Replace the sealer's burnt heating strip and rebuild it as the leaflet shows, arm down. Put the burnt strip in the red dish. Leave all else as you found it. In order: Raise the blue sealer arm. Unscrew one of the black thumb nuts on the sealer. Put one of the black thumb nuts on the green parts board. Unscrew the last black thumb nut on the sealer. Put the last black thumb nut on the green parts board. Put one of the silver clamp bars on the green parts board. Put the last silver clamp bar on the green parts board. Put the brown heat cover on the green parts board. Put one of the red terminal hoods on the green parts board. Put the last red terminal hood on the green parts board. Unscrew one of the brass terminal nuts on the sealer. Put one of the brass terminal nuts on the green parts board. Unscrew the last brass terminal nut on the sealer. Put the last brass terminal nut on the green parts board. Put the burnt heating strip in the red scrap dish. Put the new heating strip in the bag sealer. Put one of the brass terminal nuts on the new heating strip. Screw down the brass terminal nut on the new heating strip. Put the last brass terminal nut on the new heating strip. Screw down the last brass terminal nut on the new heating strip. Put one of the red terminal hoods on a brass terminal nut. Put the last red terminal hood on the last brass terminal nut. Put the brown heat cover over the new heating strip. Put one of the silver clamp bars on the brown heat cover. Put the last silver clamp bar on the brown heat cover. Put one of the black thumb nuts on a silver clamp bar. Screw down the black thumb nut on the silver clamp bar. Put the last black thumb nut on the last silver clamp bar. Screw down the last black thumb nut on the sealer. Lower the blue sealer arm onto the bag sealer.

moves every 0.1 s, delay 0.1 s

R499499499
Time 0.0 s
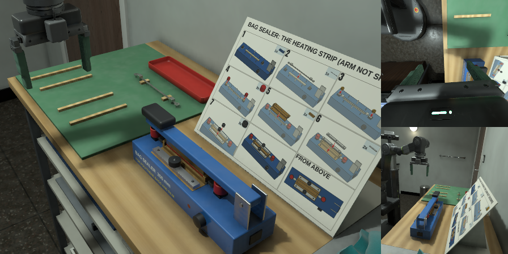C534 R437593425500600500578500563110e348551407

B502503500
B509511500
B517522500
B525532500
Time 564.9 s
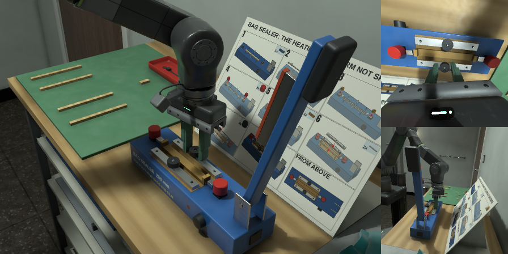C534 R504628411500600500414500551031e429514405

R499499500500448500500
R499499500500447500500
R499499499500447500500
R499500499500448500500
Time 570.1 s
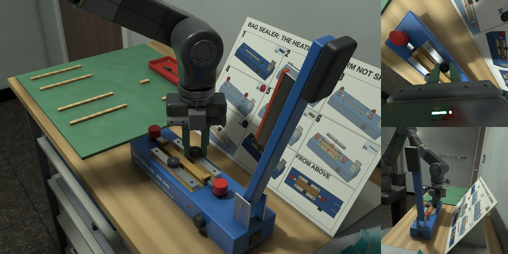C534 R504628411500600500599500484023e429514405

R499499499500552500500
R499499499500550500500
R499499499500538500500
R499499499500525500500
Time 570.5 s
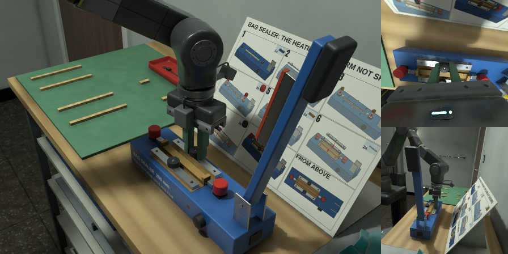C534 R504628411500600500566500425023e429514405

R499499499500514500500
R499499500500508500500
hold
hold
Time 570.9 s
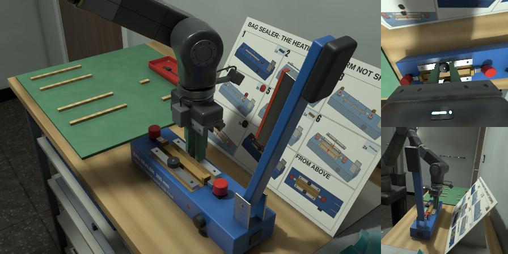C534 R504628411500600500554500416023e429514405

hold
R499499499500500500514
R499499499500500500508
hold
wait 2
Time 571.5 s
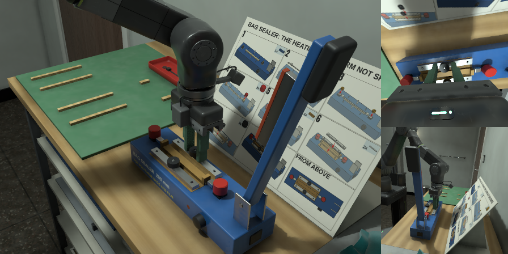C534 R504628411500600500554500416037e429514405

hold
R499500500500498500500
R499499500500490500500
R499499500500480500500
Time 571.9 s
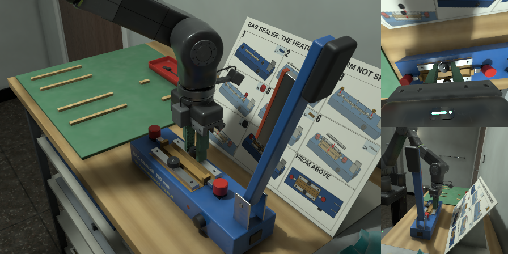C534 R504628411500600500559500420031e429514405

R500499500500466500500
R500500499500454500500
R499500499500448500500
R499499499500447500500
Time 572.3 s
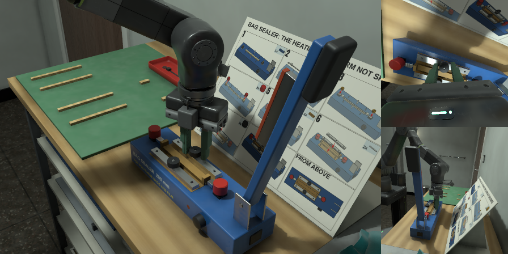C534 R504629411500600500595500469031e429515405

R499499500500448500500
R499499500500448500500
R499500500500448500500
R499499499500447500500
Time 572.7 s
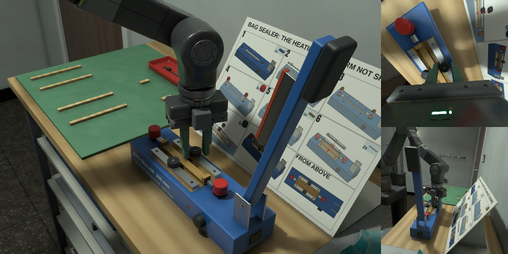C534 R504628411500600500590500544031e429514405

R499499499500447500500
R499499499500448500500
R499500500500448500500
R499500500500448500500
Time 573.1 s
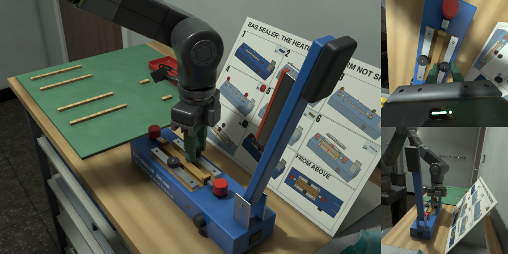C534 R504628411500600500533500595031e429514405

R499499500500448500500
R499499500500447500500
R499499500500447500500
R499499499500448500500
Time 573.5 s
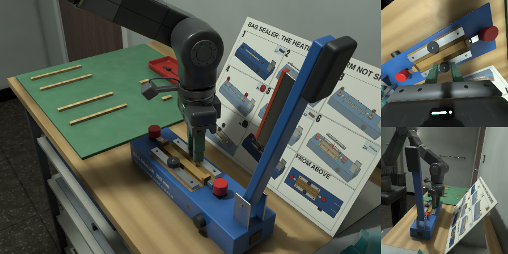C534 R504628411500600500457500590031e429514405

R499499499500448500500
R499499499500448500500
R499500500500447500500
R499500500500447500500
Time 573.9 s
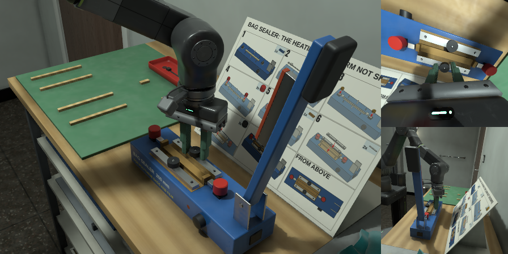C534 R504628411500600500406500534031e429515405

R499499500500448500500
R500499500500448499500
R500499499500448499500
R499499499500448500500
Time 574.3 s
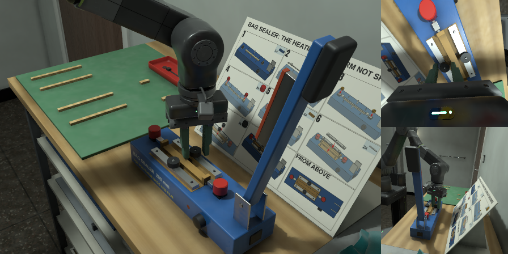C534 R504628411500600500409500458031e429514405

R499499499500447500500
R499500500500447500500
R499500500500448500500
R499499500500450500500
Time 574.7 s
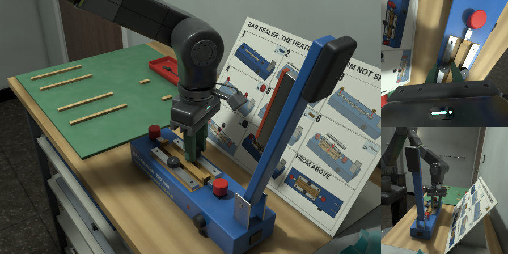C534 R504629411500600500465500406031e429515405

R499499499500461500500
R499499499500475500500
R499500500500488500500
hold
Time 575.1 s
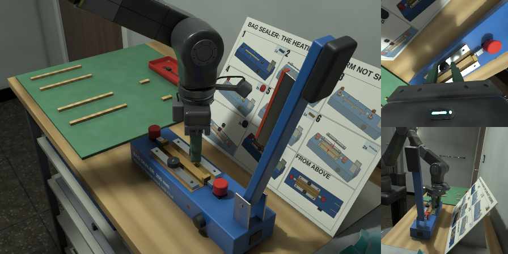C534 R504628411500600500505500400031e429515405

hold
R499499499501500500469
hold
hold
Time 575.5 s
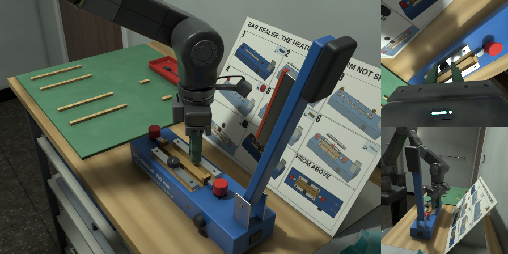C534 R504628411500600501506501400024e429515405

hold
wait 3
R500499500500502500500
R500499500500510500500
R500499500500521500500
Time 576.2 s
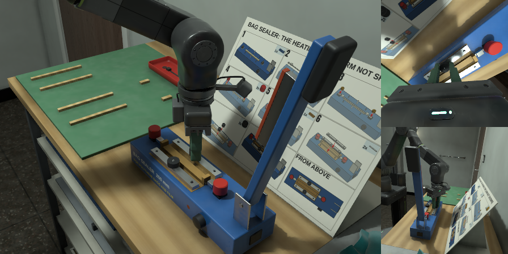C534 R504628411500600501500501400023e429515405

R500499500499535500500
R500499499499546500500
R499499499500551500500
R499499499500552500500
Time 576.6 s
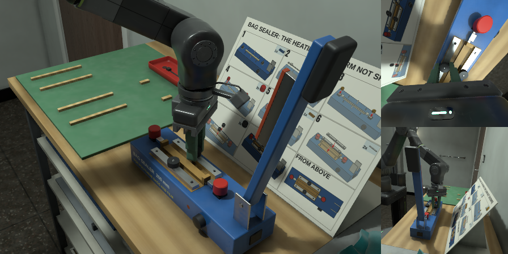C534 R503629411500600500442500418023e429515405

R499499500500552500500
R499499500500552500500
R499499500500552500500
R500499499500552500500
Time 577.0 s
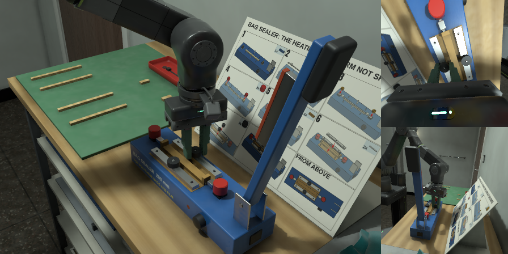C534 R504629411500600500402500482023e429514405

R500499499500552500500
R500499499500553500500
R499499499500553500500
R499499499500552501500
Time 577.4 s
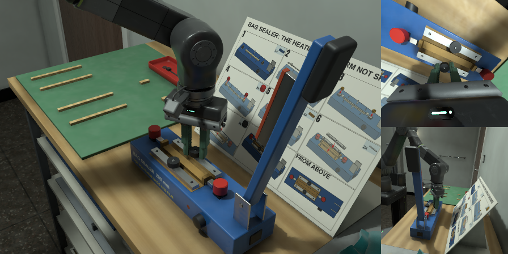C534 R504629411500600500417500556023e429514405

R499499499500552501500
R499499499500552500500
R499499500500552500500
R499499500500552500500
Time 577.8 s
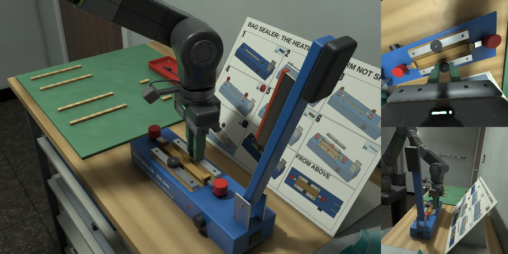C534 R504629411500600500480500598023e429514405

R500499500500552500500
R500499500500552500500
R500499499500552500500
R500499499500552500500
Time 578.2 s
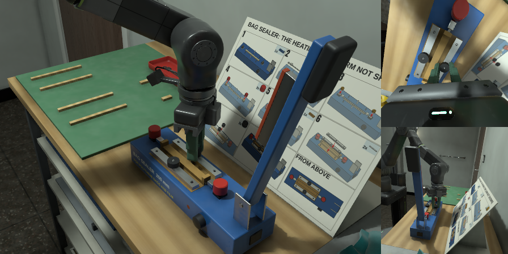C534 R504629411500600500554500584023e429515405

R499499500500552500500
R499499500500552500500
R499499500500552500500
R500499499500552500500
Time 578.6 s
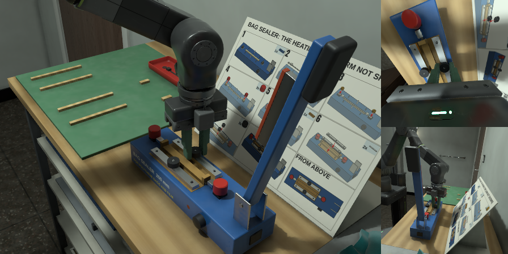C534 R504629411500600500597500523023e429515405

R500499499500552500500
R500499499500552500500
R500499500500552500500
R500499500500550500500
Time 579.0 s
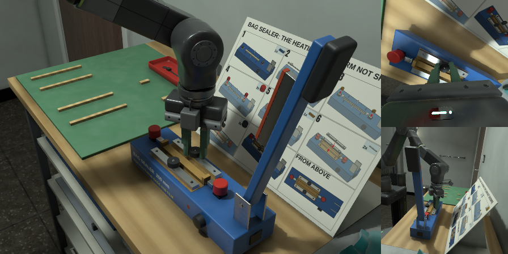C534 R504629411500600500586500449023e429515405

R500499500500539500500
R499499499500525500500
R499499499500514500500
R499499499500508500500
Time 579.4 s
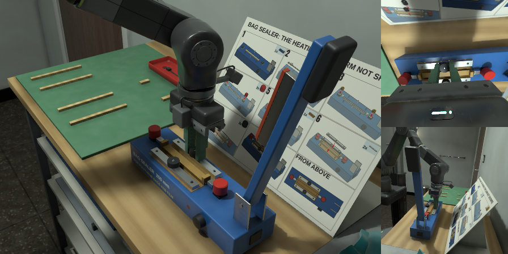C534 R504629411500600500557500418023e429515405

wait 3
R500499500500500500514
R500499500500500500508
hold
hold
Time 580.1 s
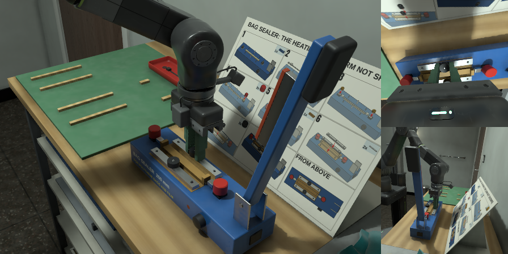C534 R504629411500600500555500416023e429515405

hold
hold
R498500499500498500500
R498499499500490500500
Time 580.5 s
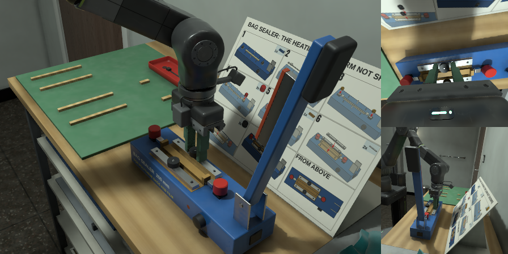C534 R504629411500600500555500417031e429515405

R499499500500480500500
R499499500500466500500
R499500500500454500500
R499499499500448500500
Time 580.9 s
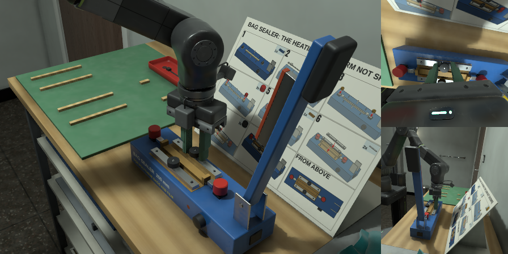C534 R504629411500600500587500451031e429515405

R499499499500447500500
R499499500501448500500
R499499500501448500500
R500499499500448500500
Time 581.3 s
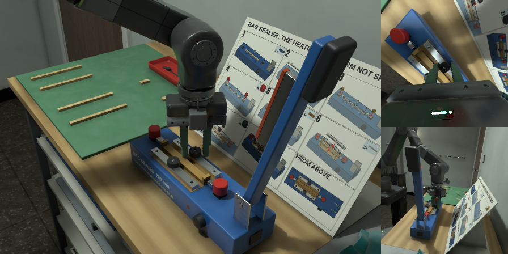C534 R504629411500600500596500526031e429514405

R500500499500448500500
R499500500500447500500
R499499500500447500500
R499499500500448500500
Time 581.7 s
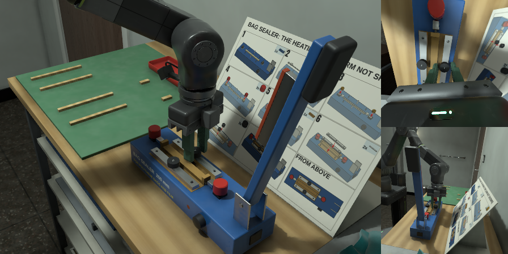C534 R504629411500600500550500587031e429515405

R499500499500448500500
R499500499500448500500
R499499500500448500500
R499499500500447500500
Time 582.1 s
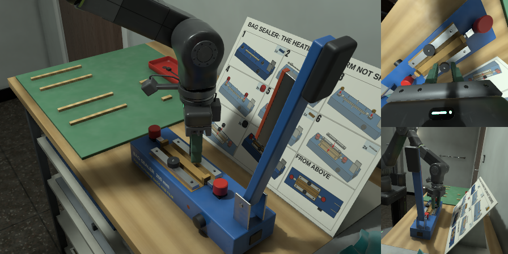C534 R504629411500600500475500597031e429515405

R499499500500447500500
R499499499500448500500
R499499499500448500500
R499499499500448500500
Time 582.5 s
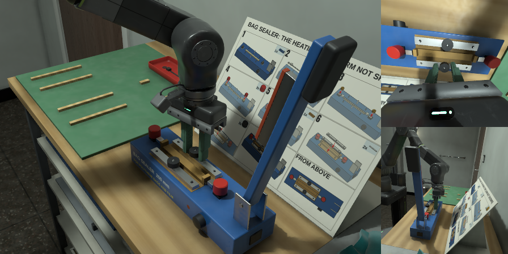C534 R504629411500600500414500551031e429515405

R500499500500447500500
R500499500501447500500
R499500500501448500500
R499500499500448499500
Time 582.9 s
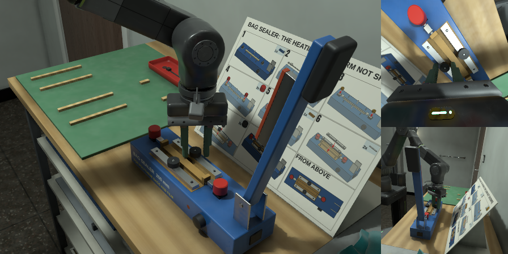C534 R504629411499600500403500476031e429515405

R499499500500447499500
R499499500500447500500
R499499500500448500500
R499500499500448500500
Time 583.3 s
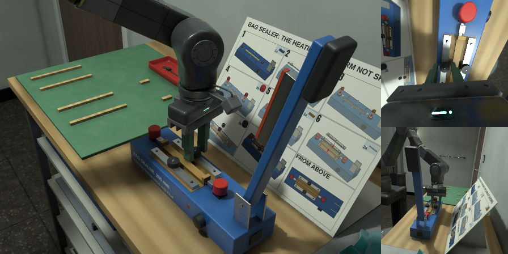C534 R504629411500600500448500415031e429515405

R499499499500450500500
R499499499500462500500
R499499500500475500500
R499500500500488500500
